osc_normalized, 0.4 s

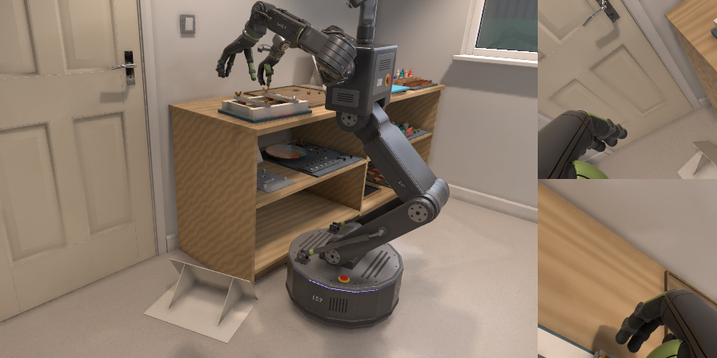R 545 -122 941, -3 -2 -100, 93 -36 -2, 28, tips 15 25 124, 23 68 125, 6 68 125, -10 40 66, -22 39 60. L 283 432 1057, 0 0 -100, -100 0 0, 96, tips 15 12 123, 21 -106 124, 4 -106 125, -13 -107 122, -28 -104 102. Base. Camera -586 1580 1254, 50 -78 -37, -83 -55 3

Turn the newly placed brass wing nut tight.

[-0.017, 0.013, 0.015, 0.022, -0.016, 0.684, 0.42, 0.000, 0.000, 0.000, 0.000, 0.000, 0.000, 0.000, 0.000, 0.000, 0.000, 0.000, 0.000, 0.000, 0.000, 0.000, -0.001, -0.003, 0.001, 0.000, 0.000, 0.000, -1.00, 0.000, 0.000, 0.000, 0.000, 0.000, 0.000, 0.000, 0.000, 0.000, 0.000, 0.000, 0.000, 0.000, 0.000, 0.000, 0.000, 0.000, 0.000]
